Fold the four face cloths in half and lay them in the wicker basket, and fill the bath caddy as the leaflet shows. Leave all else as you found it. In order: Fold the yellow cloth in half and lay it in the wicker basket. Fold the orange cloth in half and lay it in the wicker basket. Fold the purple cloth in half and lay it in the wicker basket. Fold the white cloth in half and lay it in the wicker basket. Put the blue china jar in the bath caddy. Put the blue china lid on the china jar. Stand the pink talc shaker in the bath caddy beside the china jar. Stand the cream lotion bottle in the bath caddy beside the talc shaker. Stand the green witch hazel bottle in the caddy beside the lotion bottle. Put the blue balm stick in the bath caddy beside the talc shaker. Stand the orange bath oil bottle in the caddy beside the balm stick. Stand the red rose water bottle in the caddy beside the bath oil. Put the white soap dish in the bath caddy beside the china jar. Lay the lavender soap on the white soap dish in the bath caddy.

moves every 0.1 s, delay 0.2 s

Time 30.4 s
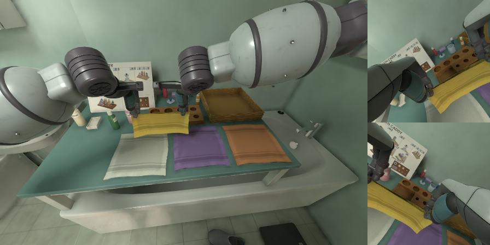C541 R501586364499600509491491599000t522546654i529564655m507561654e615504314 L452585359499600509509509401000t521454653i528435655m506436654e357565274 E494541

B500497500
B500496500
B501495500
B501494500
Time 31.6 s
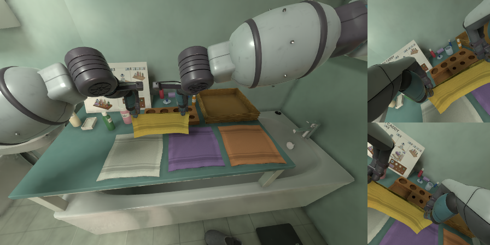C541 R501586364499600509491491599000t522546654i529564655m507561654e615504314 L452585359499600509509509401000t521454653i528435655m506436654e357565274 E494541

B501489499
B501489499
B501489500
B501489500
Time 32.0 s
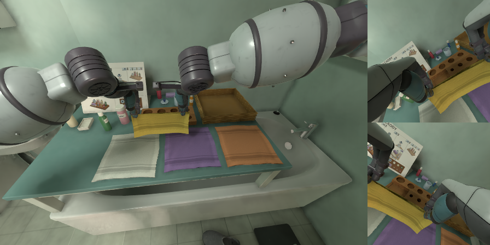C541 R501586364499600509491491599000t522546654i529564655m507561654e615504314 L452585359499600509509509401000t521454653i528435655m506436654e357565274 E494541

B501489500
B501489499
B501490499
B501490500
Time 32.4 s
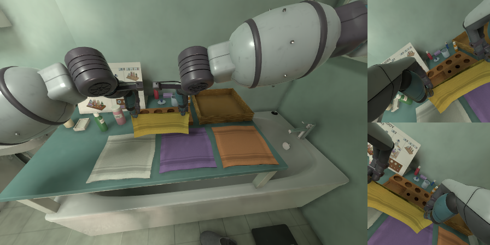C541 R501586364499600509491491599000t522546654i529564655m507561654e615504314 L452585359499600509509509401000t521454653i528435655m506436654e357565274 E494541

B501490500
B501491500
B501492500
B500492500
